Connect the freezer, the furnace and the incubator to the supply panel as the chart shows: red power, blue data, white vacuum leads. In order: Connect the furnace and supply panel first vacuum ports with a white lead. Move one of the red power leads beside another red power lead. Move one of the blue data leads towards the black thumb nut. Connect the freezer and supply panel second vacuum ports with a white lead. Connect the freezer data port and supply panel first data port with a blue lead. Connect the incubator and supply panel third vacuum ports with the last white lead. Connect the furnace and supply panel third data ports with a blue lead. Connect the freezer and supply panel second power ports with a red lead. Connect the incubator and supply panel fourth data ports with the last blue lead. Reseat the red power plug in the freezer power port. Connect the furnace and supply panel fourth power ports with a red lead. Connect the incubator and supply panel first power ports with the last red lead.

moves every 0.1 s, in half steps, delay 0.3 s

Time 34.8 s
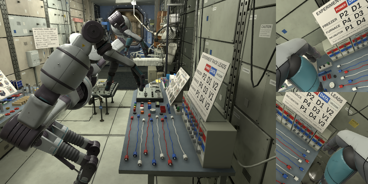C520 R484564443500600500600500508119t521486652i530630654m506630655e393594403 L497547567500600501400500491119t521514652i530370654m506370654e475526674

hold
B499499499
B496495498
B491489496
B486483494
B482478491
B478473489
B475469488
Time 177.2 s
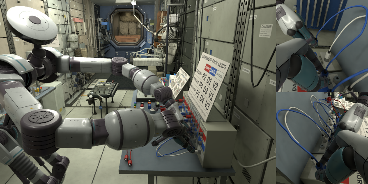C520 R562638441565576496505501600005t523541653i524575655m508556578e424581379 L569639477570571494510499599004t525458653i523424656m509444579e467570590

Lt499473490i505527490
hold
hold
L515504501500496500500
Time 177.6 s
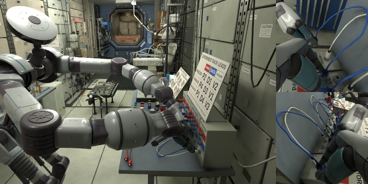C520 R562638441565576496505501600005t523541653i524575655m508556578e424581379 L570640477570571494510499599003t525458653i525425656m509444579e467571589

L523504501500492500500t499468487i503532486
L528506502t500467486i504534485
L527508504
L525510507t501468487i504535485
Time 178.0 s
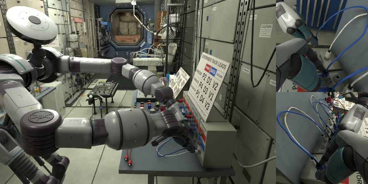C520 R562638441565576496505501600005t523541653i524575655m508556578e424581379 L570640477570571494509499600003t525458653i526425656m509444579e467571589

L525508505
L517504501
L510500499
L504500499499498498500e502484499
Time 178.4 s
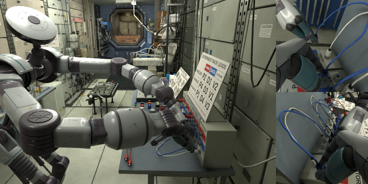C520 R561638441565576496505501600005t523541653i524575655m508556578e424581379 L571640477570571496507499600003t523457653i524425655m509444579e467571587

L501498497
L501498497
L502498499
hold
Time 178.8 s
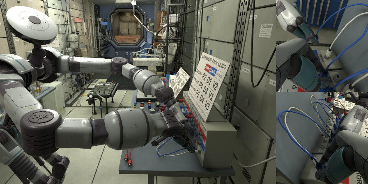C520 R562638441565576496505501600005t523541653i524575655m508556578e424581379 L571640477570571496507499600003t523458653i524425656m509444579e467569588

hold
L502500499500496500500
L503502501
L509504503499496498500
L518506505
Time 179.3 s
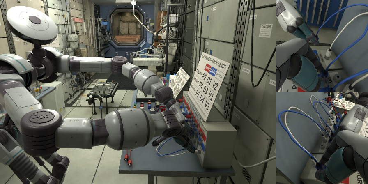C520 R562638441565576496505501600005t522541653i524575655m508556578e424581379 L571640476570571497506499600003t523458653i524425656m509444579e467568588

L525508507
L530510507
L530510507
L527510506
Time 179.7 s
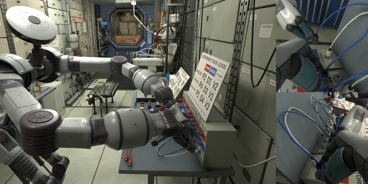C520 R561638441565576496505501600005t522541653i524575655m508556578e424581379 L571640476570571498504499600003t523458653i524426656m509444579e467568587

Rt500514496 L518506503
L508502499e501486497
L502500499
L499498498
